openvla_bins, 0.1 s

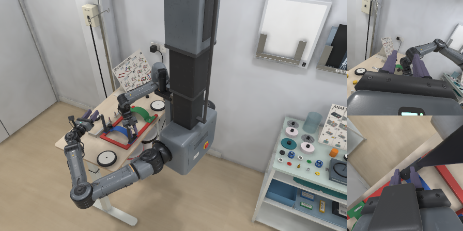R -278 133 1809, 28 92 26, -83 37 -42, 28. L -477 -19 1524, 34 -71 61, 92 11 -38, 43. Base. Camera 2228, -1 -75 -66

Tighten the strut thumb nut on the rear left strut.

128 128 128 128 148 146 60 128 128 128 128 128 128 118 128 128 128
